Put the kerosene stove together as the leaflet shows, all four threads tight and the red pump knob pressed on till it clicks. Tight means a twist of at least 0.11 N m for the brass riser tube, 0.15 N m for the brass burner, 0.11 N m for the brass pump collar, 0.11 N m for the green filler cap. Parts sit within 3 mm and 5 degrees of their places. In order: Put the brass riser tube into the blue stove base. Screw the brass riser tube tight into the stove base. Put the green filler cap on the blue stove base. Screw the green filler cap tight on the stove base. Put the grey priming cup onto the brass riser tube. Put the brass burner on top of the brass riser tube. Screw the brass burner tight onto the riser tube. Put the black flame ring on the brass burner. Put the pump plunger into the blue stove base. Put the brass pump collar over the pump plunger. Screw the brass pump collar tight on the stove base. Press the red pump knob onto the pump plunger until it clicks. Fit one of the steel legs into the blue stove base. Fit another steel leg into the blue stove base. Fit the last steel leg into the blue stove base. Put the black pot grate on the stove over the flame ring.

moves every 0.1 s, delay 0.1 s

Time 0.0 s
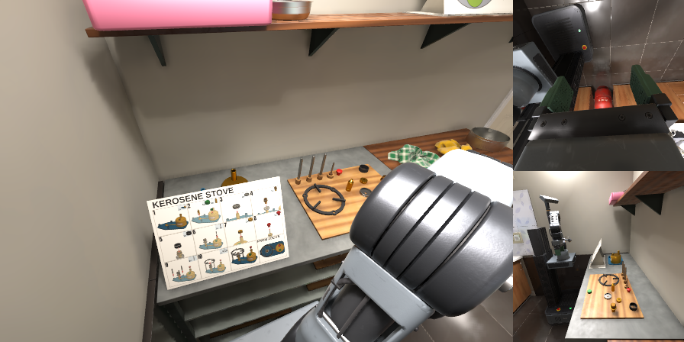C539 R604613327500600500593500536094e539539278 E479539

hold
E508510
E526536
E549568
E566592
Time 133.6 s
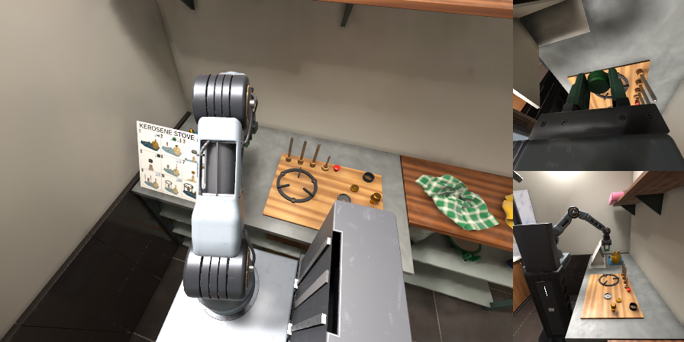C552 R490652408500600500536500593033e486557336 E425552

hold
hold
hold
R496501505500496500500
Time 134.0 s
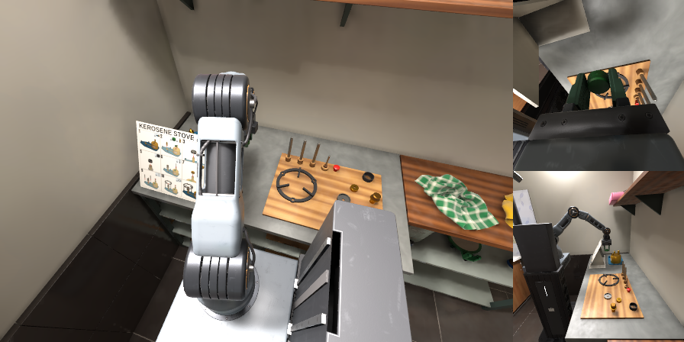C552 R490652408500600500536500593033e486557336 E425552

R492501512500491500500
R489503516500487500500
R488504518500485500500
R487504519500484500500
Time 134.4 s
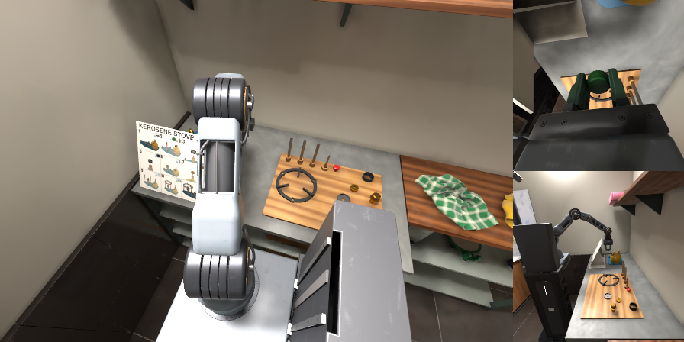C552 R486654414500600499518501598033e484562340 E425552

R487503520500483500500
R487504518500482500500
R488505515501483500500
R488505512501483500500
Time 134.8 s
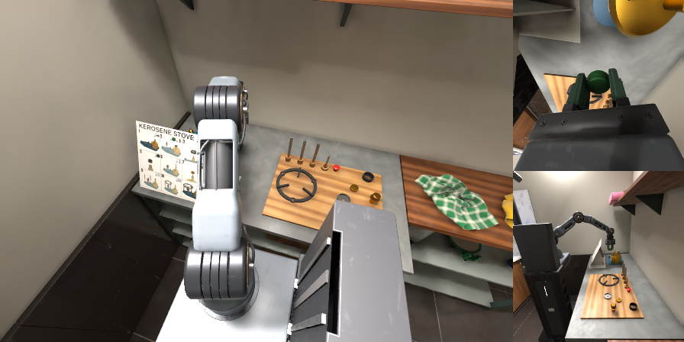C552 R480655422501600500492501600033e482569345 E425552

R489505509500483500500
R491504507500483500500
R491503507500483501500
R491504507500483501500
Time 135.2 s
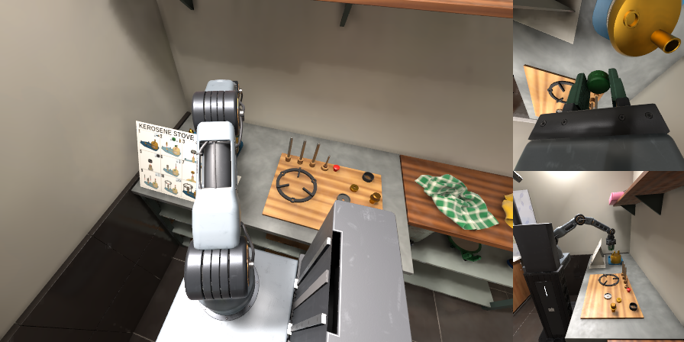C552 R476657425500600499466501594033e480574348 E425552

R491504507500484500500
R492504506500484500500
R492504506501483500500
R492505506501483500500
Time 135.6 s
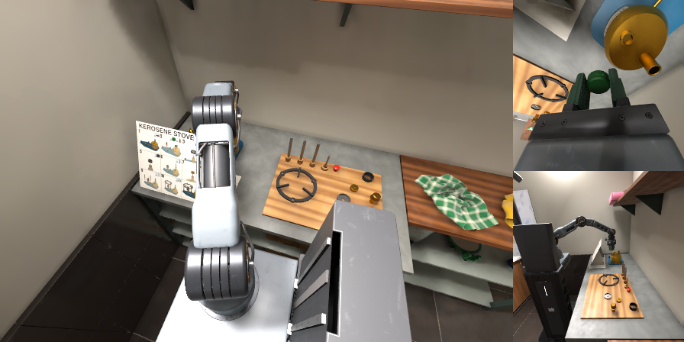C552 R472659428500600500443500582033e478578350 E425552

R491505507500483500500
R491505506500483500500
R491505506500483500500
R491505506500483500500
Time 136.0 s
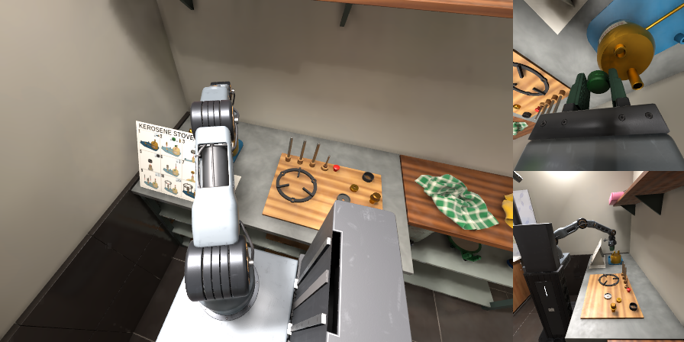C552 R468661431500600500424500564033e476582352 E425552

R491505507500483500500
R491504507500483500500
R491503507500483500500
R491503506500483500500
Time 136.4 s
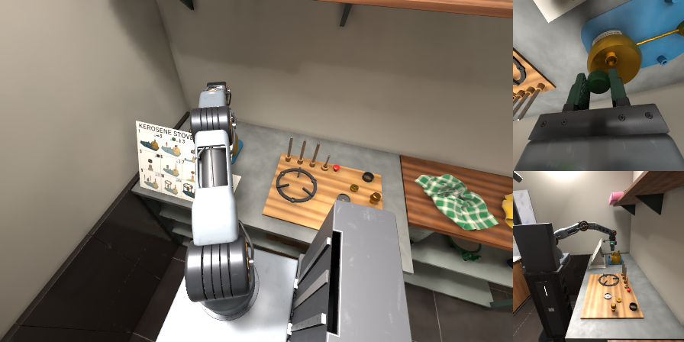C552 R464663434501600500409501542033e474588354 E425552

R492504506500484500500
R493503505500486501500
R494503504500488501500
R495503503501491500500
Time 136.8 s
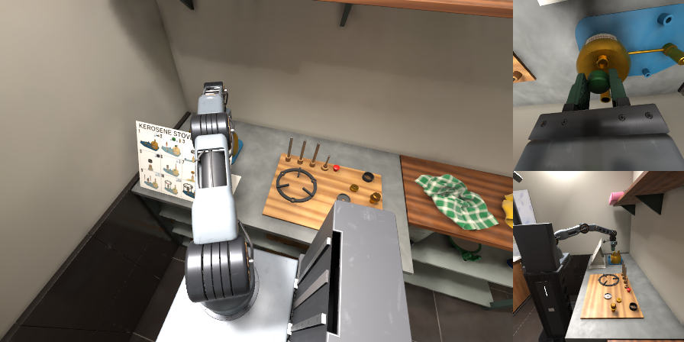C552 R461665436500600500402500521033e473594355 E425552

R496502502500494500500
R497500501500497500500
hold
R500500500
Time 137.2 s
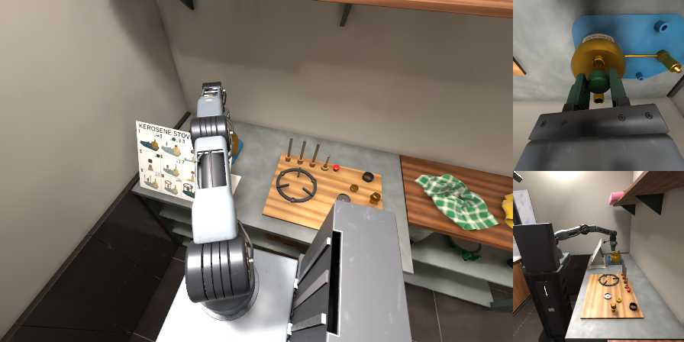C552 R460665437500600500401500516033e472595355 E425552

hold
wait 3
R500502500
R500505499
R500508499
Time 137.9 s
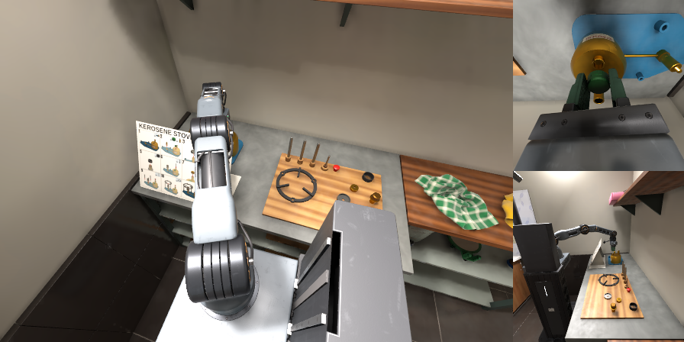C552 R460666437500600500401500516033e472596355 E425552

R500509499
R500510499
R499510500
R499510500
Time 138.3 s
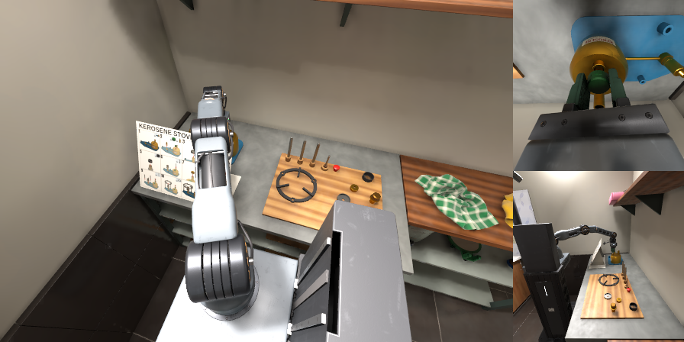C552 R460670436500600500401500516033e472598356 E425552

R500509500
R500506500
R500503500
hold
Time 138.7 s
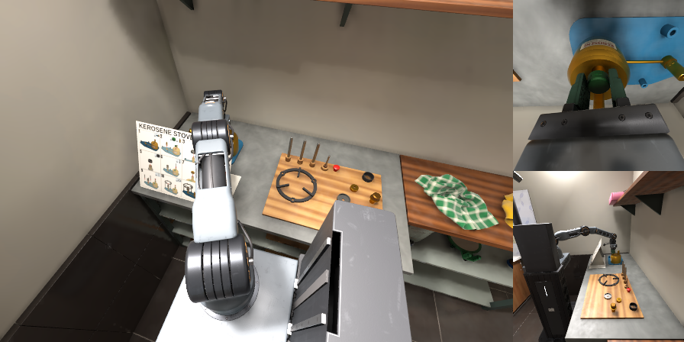C552 R460673436500600500401500516033e472599356 E425552

hold
R500500500
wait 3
R501501500
R501502500
R501503500
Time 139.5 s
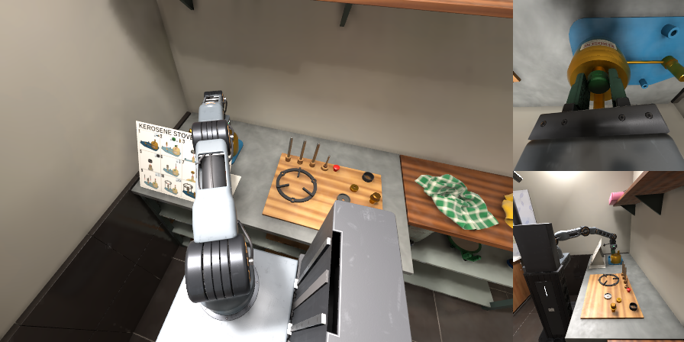C552 R460674436500600500401500516033e472600356 E425552

R500503500
R500503500
R500503499
R500504499
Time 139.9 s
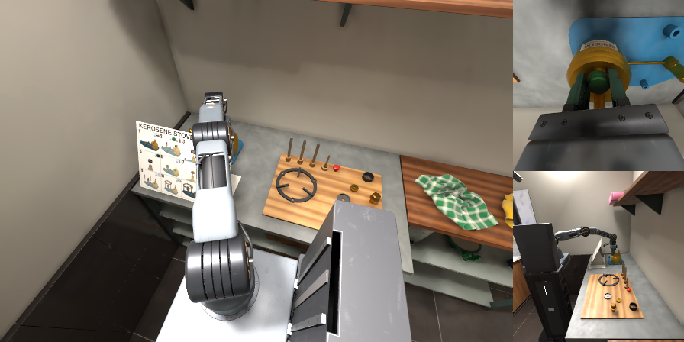C552 R460675436500600500401500516033e472600356 E425552

R500505500
R501504500
R501503499
hold
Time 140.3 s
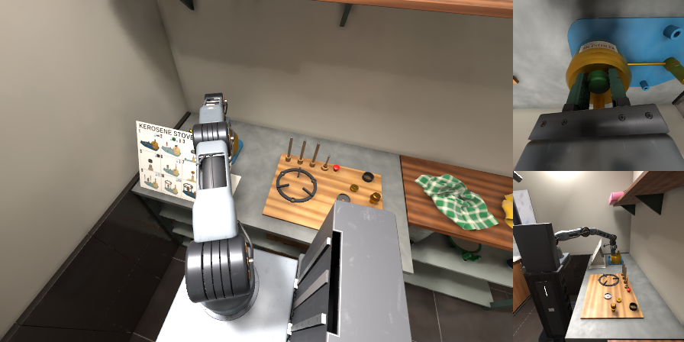C552 R460676436500600500401500516033e472601356 E425552

hold
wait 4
R501503499499508500500
R501503500499518500500
R501503500500527500500
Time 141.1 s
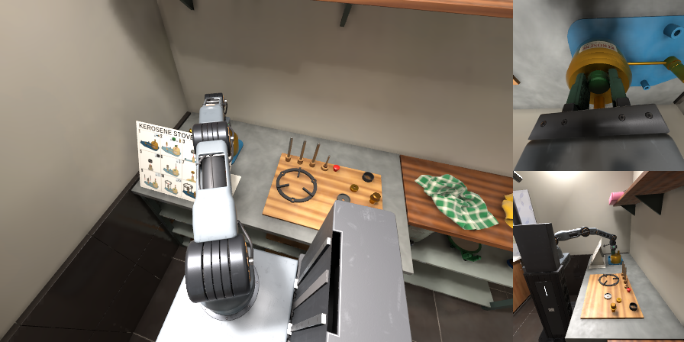C552 R460676436500600500403500524033e472602357 E425552

R501503500500535500500
R501503500499539500500
R501503499500539500500
R501503499500539499500
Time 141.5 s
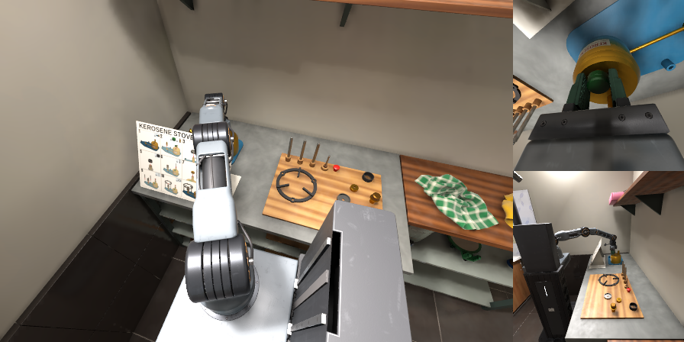C552 R460676437500600500428500569033e472601357 E425552

R501503499499540499500
R501503499499540500500
R502504500500539500500
R502504500500539500500
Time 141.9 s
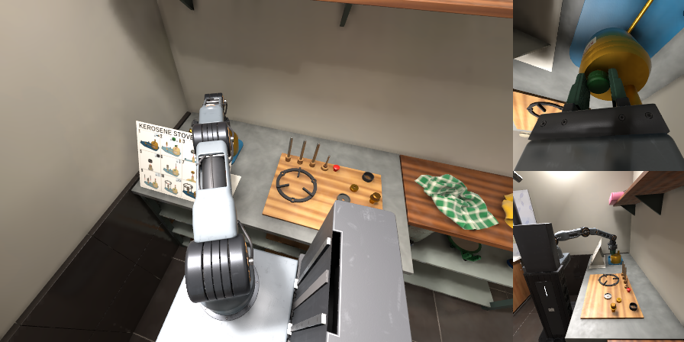C552 R460676437500600500479500598033e472601357 E425552

R502503500499540500500
R502503499499540500500
R501503499500540500500
R501503499500540500500
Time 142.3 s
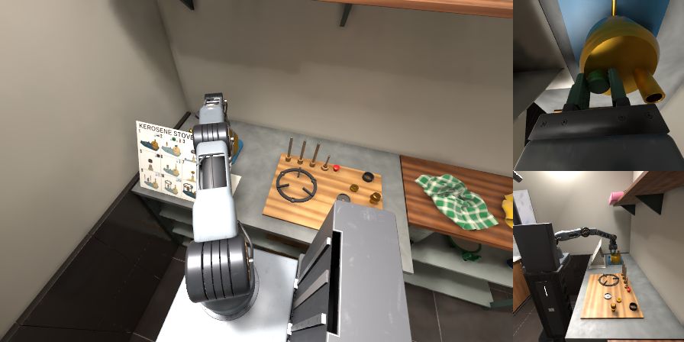C552 R460676437500600500537500593033e472601356 E425552

R501503499499539500500
R501503499499539500500
R501503500500539500500
R501502499500540500500
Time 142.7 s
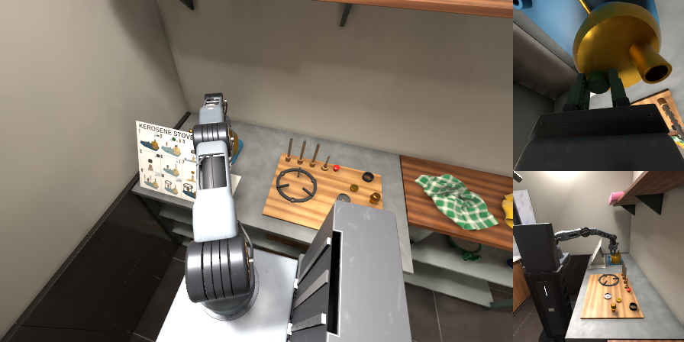C552 R460676437500600500583500556033e472602357 E425552

R501502499500539500500
R501502499499532500500
R501502499499522500500
R501502499500512500500
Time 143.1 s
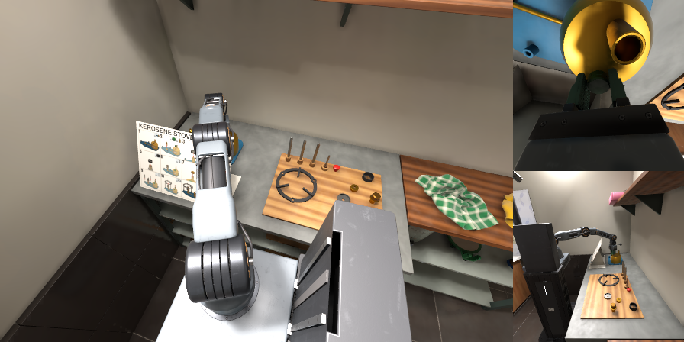C552 R460676437500600500600500509033e472602357 E425552

hold
hold
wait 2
R501503499
R501503499499502500500
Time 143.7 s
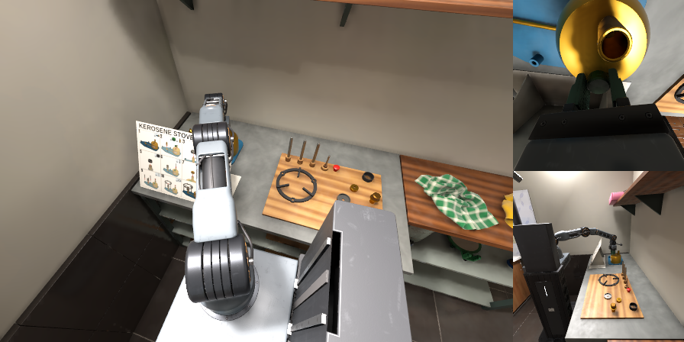C552 R460676437500600500600500502033e472602357 E425552

R501503499499509500500
R501503500500518500500
R500503499500529500500
R500503499500537500500
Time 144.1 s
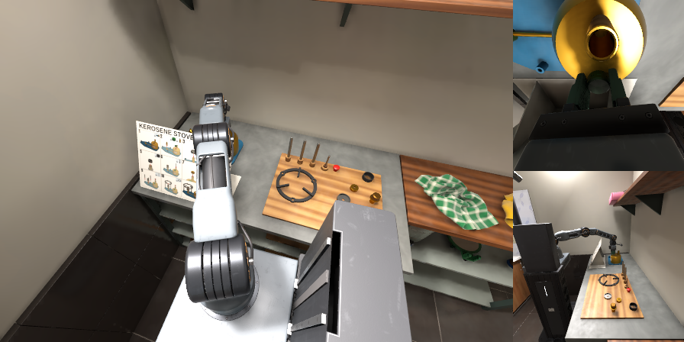C552 R461676437500600500597500476033e472602357 E425552

R500503499500541500500
R500503499500542500500
R500503499500541500500
R500503499500541500500
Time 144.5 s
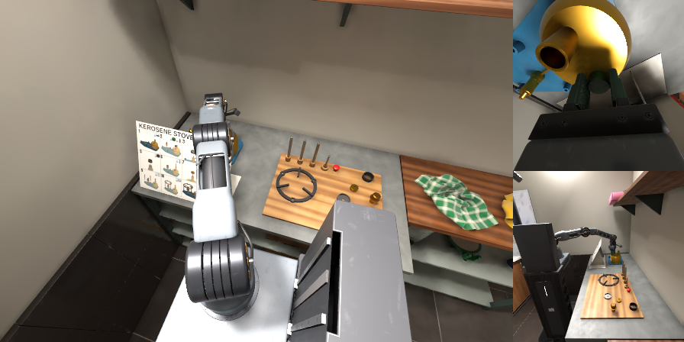C552 R461676437500600500565500424033e472602356 E425552

R500503499499541500500
R500503499499542500500
R500503499500542500500
R500503500500542500500
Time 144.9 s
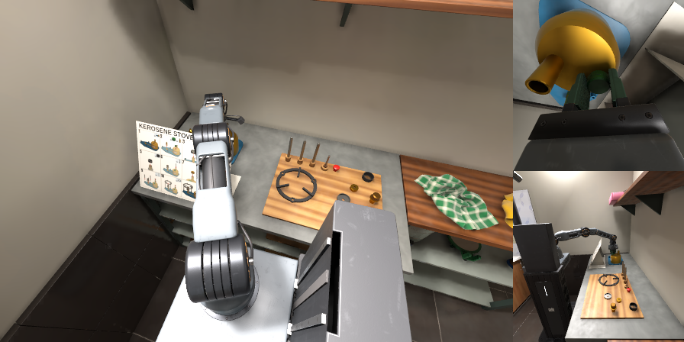C552 R461676437500600500509500400033e472602357 E425552

R500503500500542500500
R501503500500542500500
R500503499500541500500
R500503499500541500500
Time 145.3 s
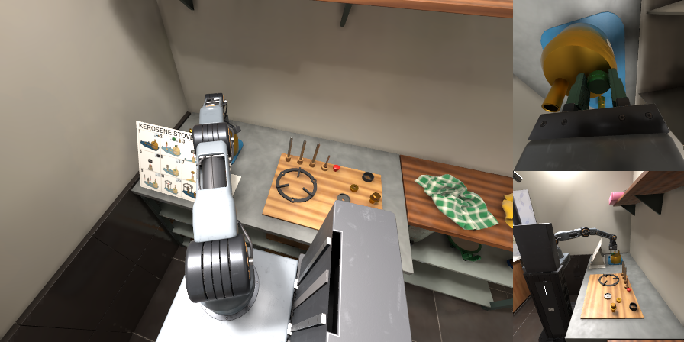C552 R461677436500600500449500414033e472602357 E425552

R500504500500542500500
R500504500500540500500
R500504500500532500500
R500504500500524500500
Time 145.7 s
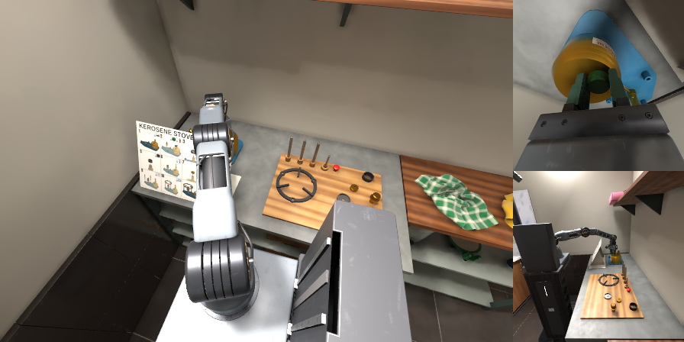C552 R460677437500600500411500455033e472602357 E425552

R500504500500513500500
hold
R500504500500501500500
hold
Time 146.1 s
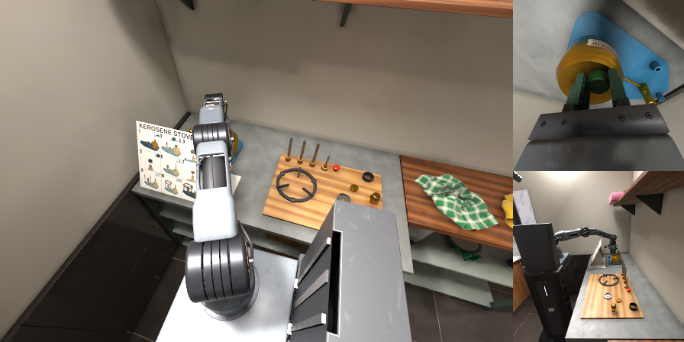C552 R460677437500600500406500466033e472602357 E425552

hold
R500504500500500500514
R500504500500500500511
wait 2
R500500500500500500500
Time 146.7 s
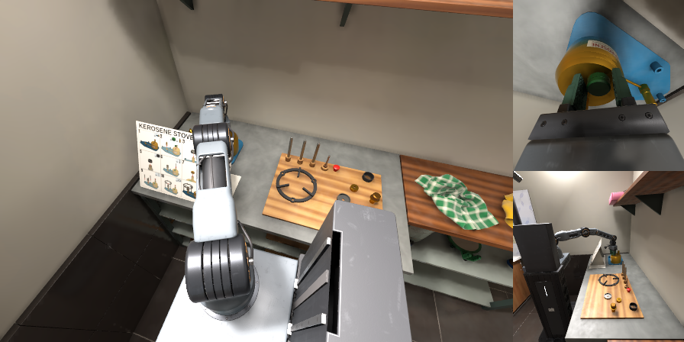C552 R460678436500600500406500466044e472602356 E425552

hold
R500499500500495500500
R500500500500485500500
R500500500500473500500
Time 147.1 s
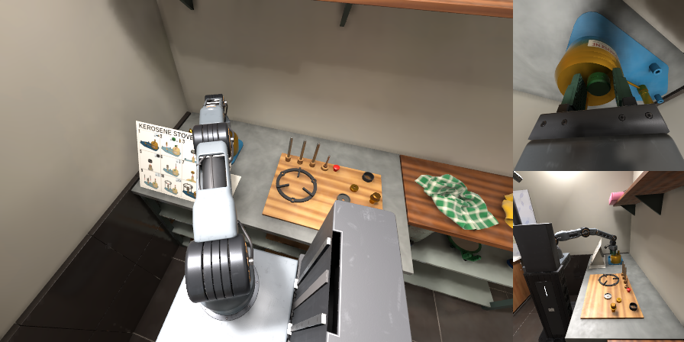C552 R460677436500600500410500456044e472602357 E425552

R499500500500461500500
R499500500500454500500
R500500501500452500500
R501500501500451500500
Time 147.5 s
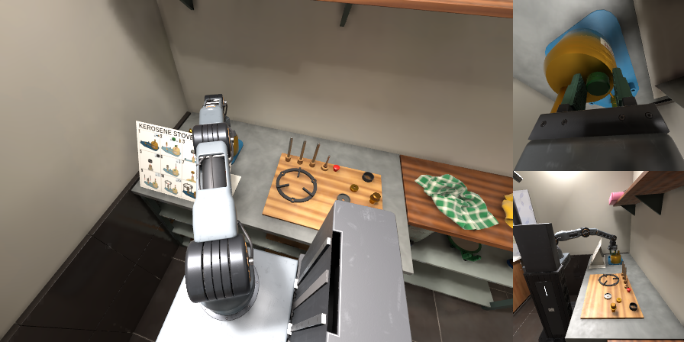C552 R460678437500600500456500410044e472603357 E425552

R500500500500452500500
R500500500500453500500
R500500500500452500500
R500500499499452500500
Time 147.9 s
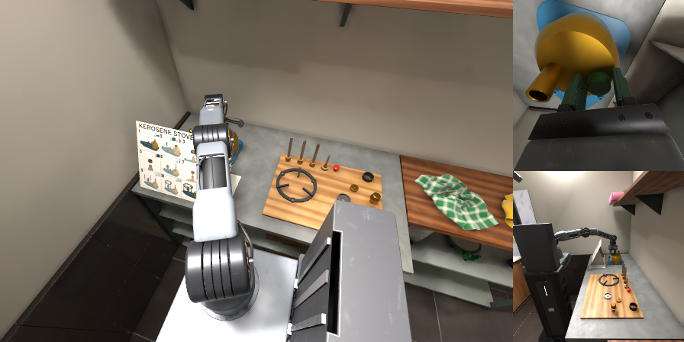C552 R461678437500600500527500404044e472603357 E425552

R500499499500452500500
R500500499500452500500
R500500499500452500500
R500500500500452500500
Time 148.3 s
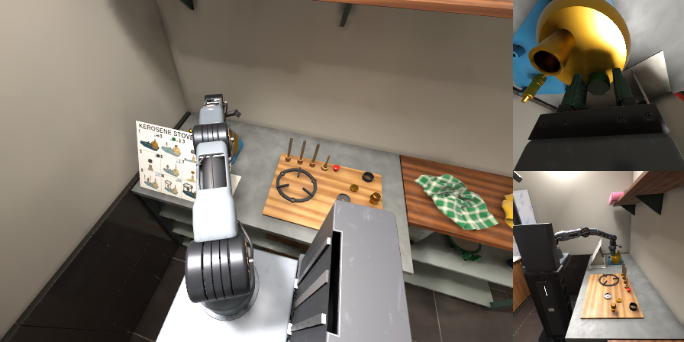C552 R461678436500600500585500447044e472602356 E425552

R500499501500452500500
R501500500500452500500
R500500500500452500500
R500500500500451500500
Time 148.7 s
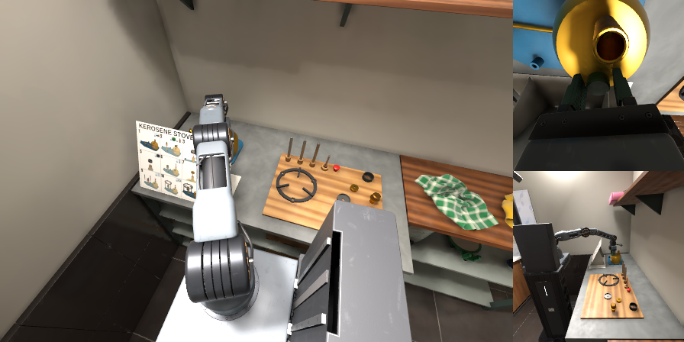C552 R461677437500600500599500517044e472602356 E425552

R500500499500452500500
R500500499500452500500
R500499499500452500500
R500500499500452500500
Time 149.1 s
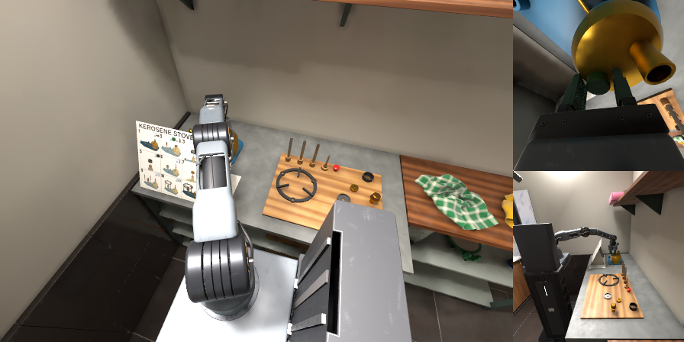C552 R460677436500600500562500578044e472601356 E425552

R500500500500452500500
R500500501500452500500
R500500500500452499500
R500500500500452500500
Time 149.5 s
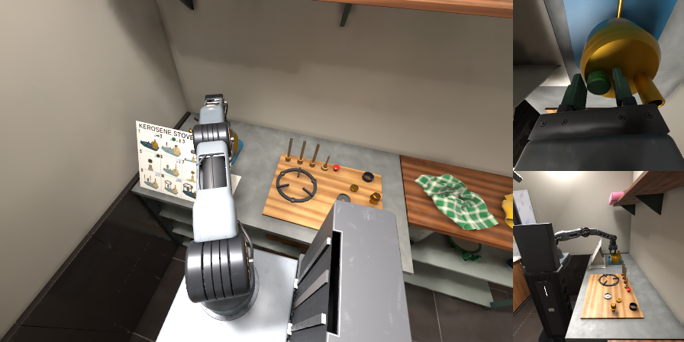C552 R460677436500600500494500600044e472602356 E425552

R500499500500452500500
R500500500500452500500
R500500500500452500500
R500500500500452500500
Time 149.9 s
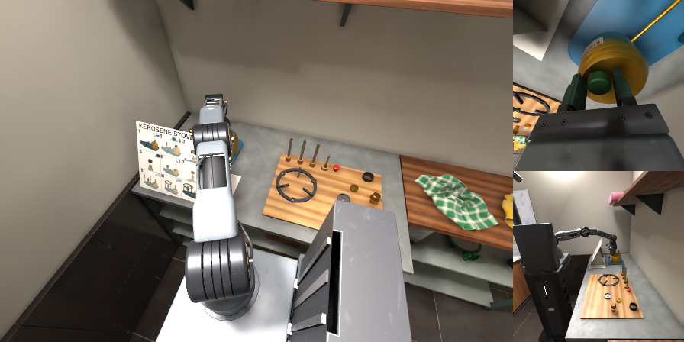C552 R460677436500600500429500570044e472602356 E425552

R500499500500452500500
R500499500500457500500
R500500500500467500500
R500501501500479500500
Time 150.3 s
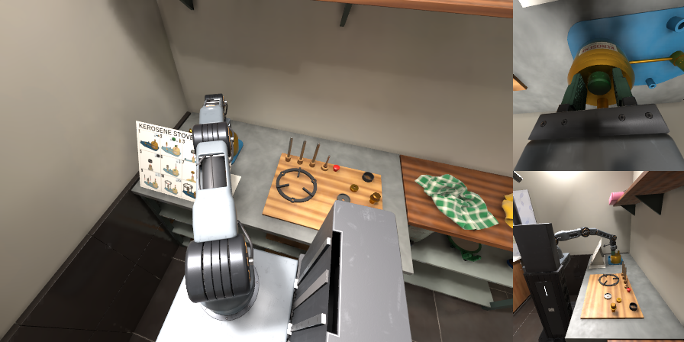C552 R460677436500600500401500514044e472602356 E425552

R500500500500491500500
R500500500
hold
hold
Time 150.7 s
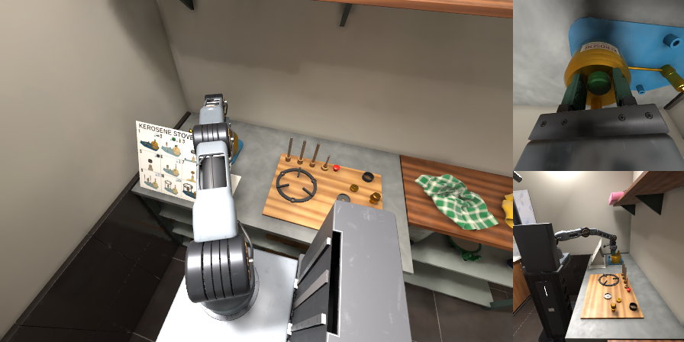C552 R460677436500600500400500506044e472602357 E425552

R500500500500501500496
hold
hold
hold
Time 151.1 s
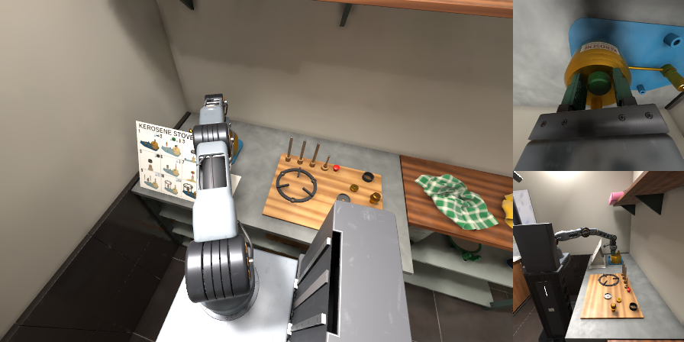C552 R460677436500600500400500507043e472602357 E425552

hold
R500500500500500500496
hold
R500500500500500500496
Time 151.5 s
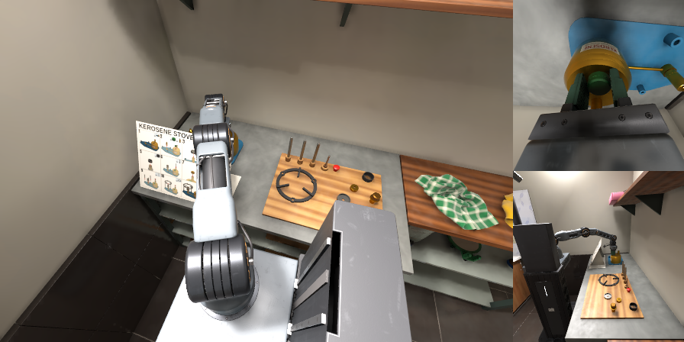C552 R460677436500600500400500507036e472602357 E425552

hold
R500500500500500500496
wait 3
R501500499
R501501499
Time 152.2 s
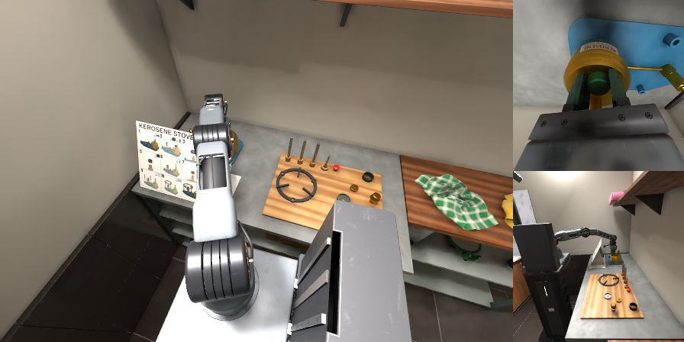C552 R460677436500600500400500507033e472602356 E425552

hold
hold
hold
R501501500500508500500
R500500500500518500500
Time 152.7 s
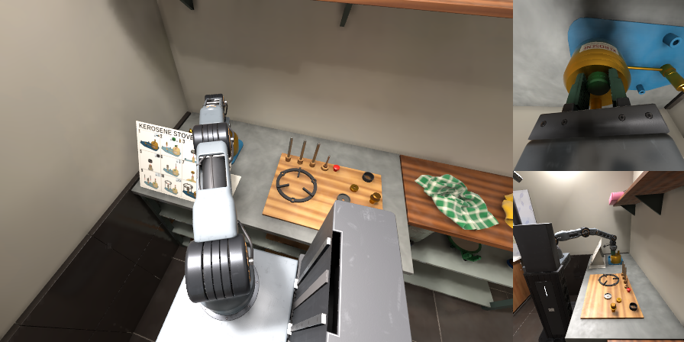C552 R460677436500600500400500508033e472602357 E425552

R500500500500529500500
R500500500500536500500
R500501500500540500500
R500501499500540500500
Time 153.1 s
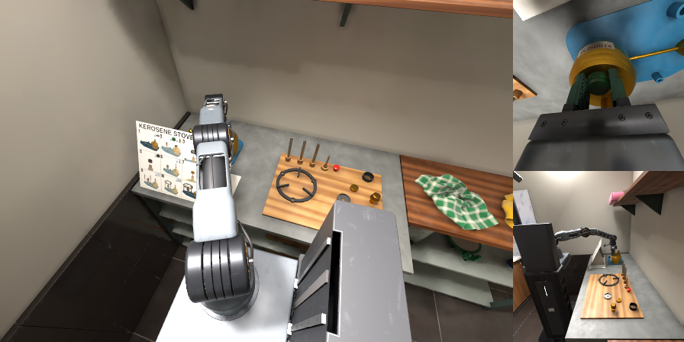C552 R460677436500600500415500552033e472602357 E425552

R500501499500540500500
R500501499500540500500
R500501499500540500500
R500501499500540500500
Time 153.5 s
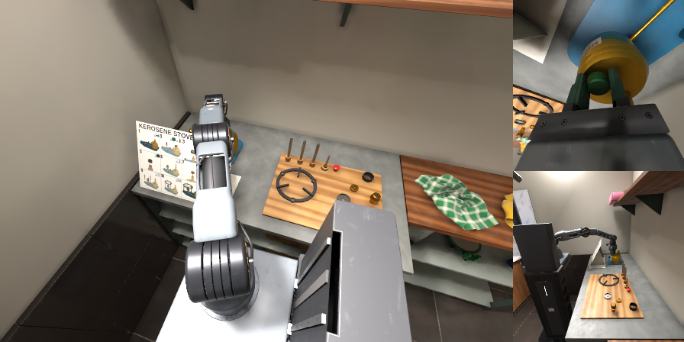C552 R460677437500600500460500592033e472602356 E425552

R500500499500540500500
R500500499500540500500
R500500499500541500500
R500501499500540500500
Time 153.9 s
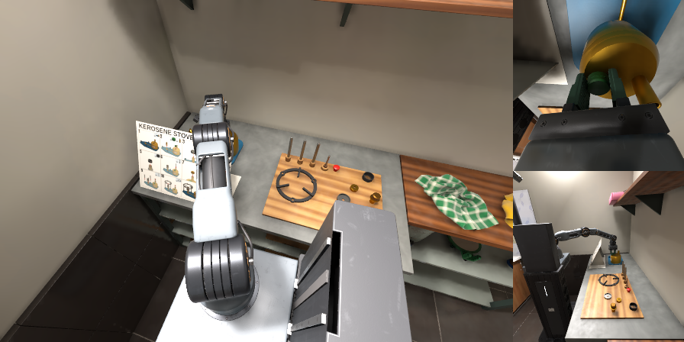C552 R460677437500600500520500598033e472602356 E425552

R500500499500540500500
R501500499500540500500
R501501500500540500500
R500501500500541500500
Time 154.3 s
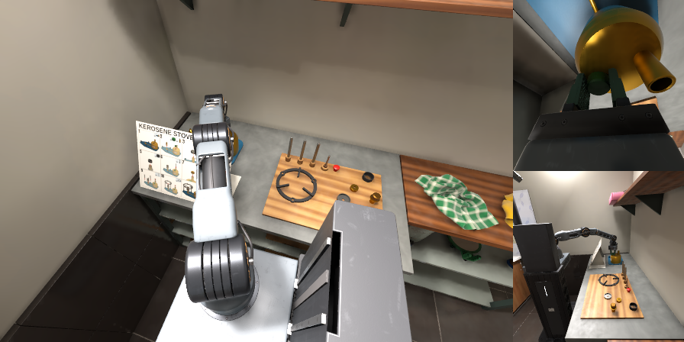C552 R460677437500600500572500569033e472602356 E425552

R500501500500540500500
R500501500500538500500
R500500499500532500500
R500500499500523500500
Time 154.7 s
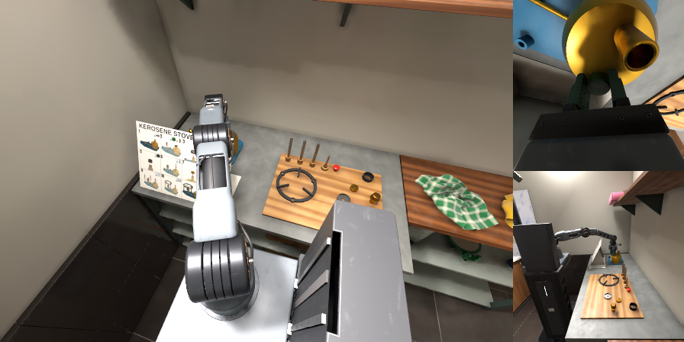C552 R460678437500600500598500517033e472602357 E425552

R500500499500512500500
hold
hold
hold
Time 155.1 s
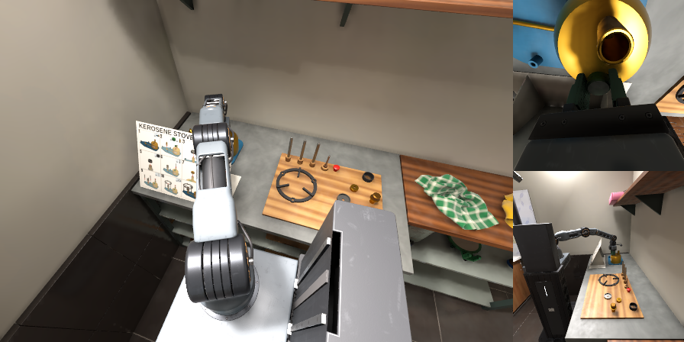C552 R460678437500600500600500501033e472602356 E425552

hold
R500500499500507500500
R500500500500515500500
R500500500500523500500
R500500500500530500500
